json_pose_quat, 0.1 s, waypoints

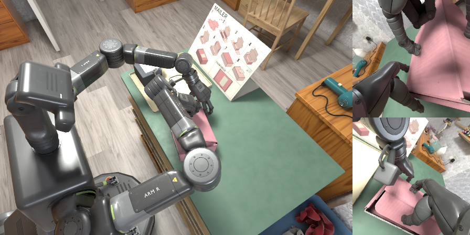R 518 40 138, -3 1 -100, 97 -23 -3, 72, tips 14 3 124, 23 90 125, 7 91 125, -10 40 66, -21 39 59. L 622 81 60, 0 0 -100, -34 94 0, 96, tips 15 12 123, 23 -105 125, 7 -107 125, -10 -41 66, -21 -39 60. Base. Camera 241 -388 876, 27 48 -84, 87 -49 0
{"right": {"position": [0.518, 0.040, 0.138], "rotation": [0.014, -0.784, -0.620, 0.010], "gripper": 0.072, "thumb": [0.014, 0.003, 0.124], "index": [0.023, 0.090, 0.125], "middle": [0.007, 0.091, 0.125], "ring": [-0.010, 0.040, 0.066], "little": [-0.021, 0.039, 0.059]}, "left": {"position": [0.622, 0.081, 0.060], "rotation": [0.000, 0.172, -0.985, 0.001], "gripper": 0.096, "thumb": [0.015, 0.012, 0.123], "index": [0.023, -0.105, 0.125], "middle": [0.007, -0.107, 0.125], "ring": [-0.010, -0.041, 0.066], "little": [-0.021, -0.039, 0.060]}, "base": [0.000, 0.000, 0.000]}

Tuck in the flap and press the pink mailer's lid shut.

{"right": {"position": [0.525, 0.038, 0.128], "rotation": [-0.013, -0.785, -0.620, -0.011], "gripper": 0.071, "thumb": [0.015, 0.005, 0.124], "index": [0.023, 0.091, 0.125], "little": [-0.022, 0.040, 0.059]}, "left": {"position": [0.623, 0.081, 0.061], "rotation": [0.000, 0.171, -0.985, 0.001], "index": [0.024, -0.107, 0.124], "middle": [0.007, -0.106, 0.125], "ring": [-0.010, -0.040, 0.065]}}
